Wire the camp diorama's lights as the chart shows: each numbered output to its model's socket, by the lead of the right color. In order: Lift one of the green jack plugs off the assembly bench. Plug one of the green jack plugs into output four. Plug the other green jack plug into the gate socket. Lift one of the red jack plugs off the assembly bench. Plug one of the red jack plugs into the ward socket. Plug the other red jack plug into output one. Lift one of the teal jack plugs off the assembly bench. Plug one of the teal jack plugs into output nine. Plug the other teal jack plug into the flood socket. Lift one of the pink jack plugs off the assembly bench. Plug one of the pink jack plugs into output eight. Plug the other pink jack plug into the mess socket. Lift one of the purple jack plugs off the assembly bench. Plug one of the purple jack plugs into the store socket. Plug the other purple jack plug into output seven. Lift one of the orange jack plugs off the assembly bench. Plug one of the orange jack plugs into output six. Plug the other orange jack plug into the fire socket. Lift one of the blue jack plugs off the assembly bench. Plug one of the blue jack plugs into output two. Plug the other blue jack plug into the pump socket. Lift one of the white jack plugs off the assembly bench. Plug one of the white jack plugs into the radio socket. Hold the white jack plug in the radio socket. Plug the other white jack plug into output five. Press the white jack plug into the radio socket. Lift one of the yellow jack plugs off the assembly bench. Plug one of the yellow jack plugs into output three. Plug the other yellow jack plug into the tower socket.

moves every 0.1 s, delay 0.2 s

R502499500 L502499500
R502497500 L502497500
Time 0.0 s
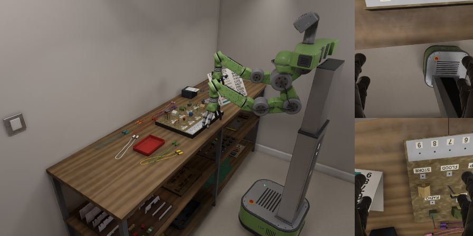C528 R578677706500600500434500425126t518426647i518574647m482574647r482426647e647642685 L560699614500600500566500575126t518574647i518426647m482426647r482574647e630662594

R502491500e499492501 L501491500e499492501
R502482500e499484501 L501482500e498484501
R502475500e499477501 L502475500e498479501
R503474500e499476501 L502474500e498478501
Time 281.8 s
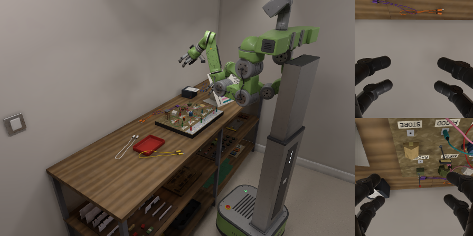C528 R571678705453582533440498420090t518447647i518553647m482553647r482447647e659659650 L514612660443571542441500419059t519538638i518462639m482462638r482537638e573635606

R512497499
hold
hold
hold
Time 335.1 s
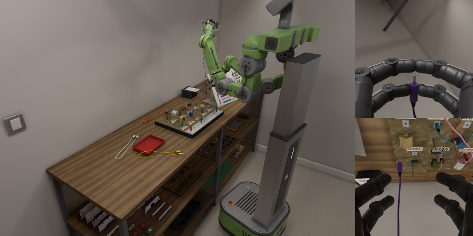C528 R566667702452582532445500417060t518462647i518538646m482538647r482462647e660653660 L563555710526465590579561501000t518507629i518496629m482490629r482512630e578638618

hold
hold
hold
hold
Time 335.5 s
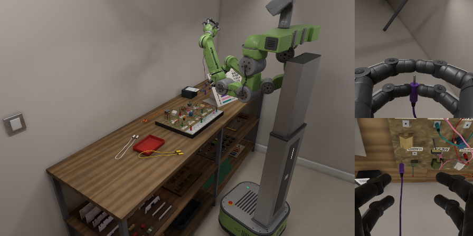C528 R566667702452582532445500417060t518462647i518538646m482538647r482462647e660653660 L563555710526465590579561501000t518507629i518496629m482490629r482512630e578638618

hold
hold
hold
hold
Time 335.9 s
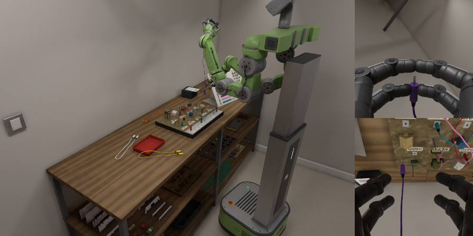C528 R566667702452582532445500417060t518462647i518538646m482538647r482462647e660653660 L563555710526465590579561501000t518507629i518496629m482490629r482512630e578638618

hold
hold
hold
hold
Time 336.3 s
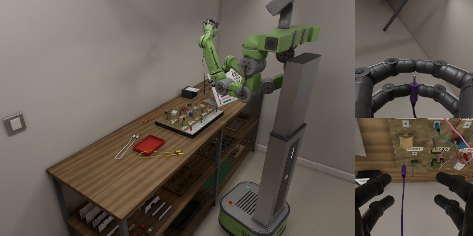C528 R566667702452582532445500417060t518462647i518538646m482538647r482462647e660653660 L563555710526465590579561501000t518507629i518496629m482490629r482512630e578638618

hold
hold
hold
hold
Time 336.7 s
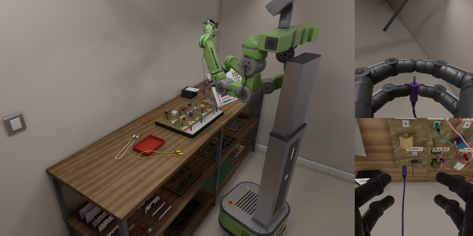C528 R566667702452582532445500417060t518462647i518538646m482538647r482462647e660653660 L563555710526465590579561501000t518507629i518496629m482490629r482512630e578638618

hold
hold
hold
hold
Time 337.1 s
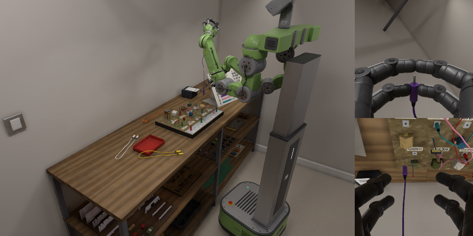C528 R566667702452582532445500417060t518462647i518538646m482538647r482462647e660653660 L563555710526465590579561501000t518507629i518496629m482490629r482512630e578638618

hold
hold
hold
hold
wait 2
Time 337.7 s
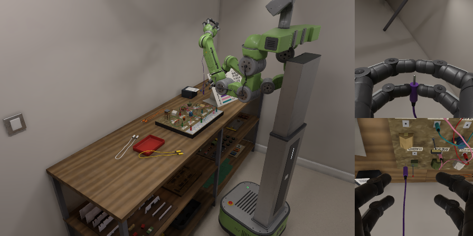C528 R566667702452582532445500417060t518462647i518538646m482538647r482462647e660653660 L563555710526465590579561501000t518507629i518496629m482490629r482512630e578638618

hold
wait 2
R500501501t500501500i500499500m500499500r500501500
R493511512504500502500t500506500i500494500m500494500r500506500
R486521523506500504500t500512500i500488500m500488500r500512500
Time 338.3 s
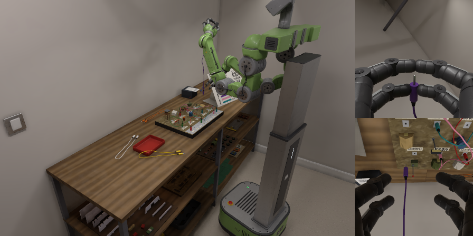C528 R566667702452582532445500417060t518462647i518538646m482538647r482462647e660653660 L563555710526465590579561501000t518507629i518496629m482490629r482512630e578638618

R483522524505500504500t500512500i500488500m500488500r500512500
R483518520503500503500t500511500i500489500m500489500r500511500
R483516517t500504499i500494499m500494499r500506499
R484514514t500502500i500499500m500498500r500502500
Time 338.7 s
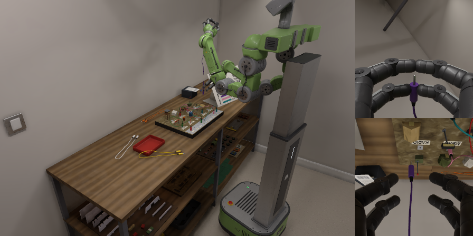C528 R559675711449578537445503417038t518473647i518527647m482527647r482473647e658656661 L563555710526465590579561501000t518507629i518496629m482490629r482512630e578638618

R491508507t500502500i500498500m500498500r500502500
R498502502t500506499i500494499m500494499r500507499
Rt500501500i500499500m500499500r500501500
Ri500500501
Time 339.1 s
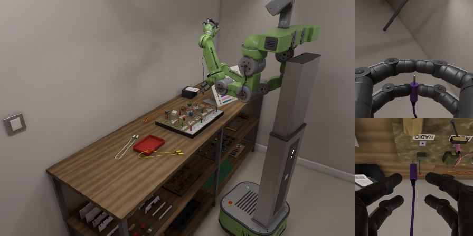C528 R554680716448577537445503417030t518478647i518523646m482523646r482477647e653657664 L563555710526465590579561501000t518507629i518496629m482490629r482512630e578638618

Ri500502501m500502501
hold
hold
hold
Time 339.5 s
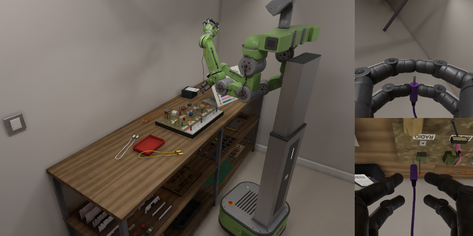C528 R554680716448577537445503417028t518478647i518522647m482522647r482478646e654657664 L563555710526465590579561501000t518507629i518496629m482490629r482512630e578638618

hold
hold
hold
hold
hold
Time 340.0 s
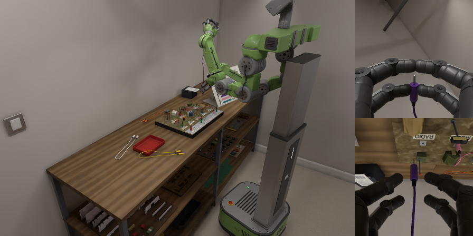C528 R554680716448577537445503417028t518478647i518522647m482522647r482478646e654657664 L563555710526465590579561501000t518507629i518496629m482490629r482512630e578638618

hold
R497499501
R494499502
R493499503
R494499503
R497499502
